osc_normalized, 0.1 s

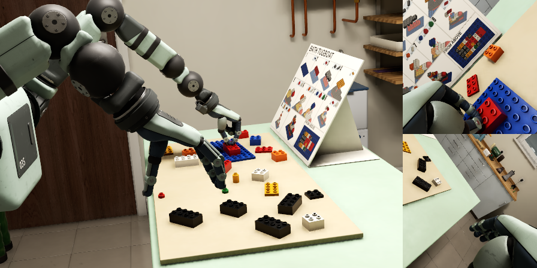R 462 -372 214, 0 0 -100, 98 21 0, 81, tips 13 -10 103, 18 89 104, 3 89 105, -11 90 102. L 574 367 49, 1 0 -100, -97 -25 -1, 0, tips 14 -34 103, 15 -43 104, 5 -37 62, -9 -34 55. Base. Camera 496 -1109 490, 0 96 -27, 100 -2 -8

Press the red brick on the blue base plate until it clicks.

[0.000, 0.000, 0.000, 0.000, 0.000, 0.000, -1.00, 0.000, 0.000, 0.000, 0.000, 0.000, 0.000, 0.000, 0.000, 0.000, 0.000, 0.000, 0.000, 0.002, 0.003, -0.017, 0.011, 0.001, -0.013, 1.00, 0.001, 0.015, 0.002, -0.002, -0.011, 0.001, 0.000, 0.000, 0.000, 0.000, 0.000, 0.000, 0.000, 0.000, 0.000]
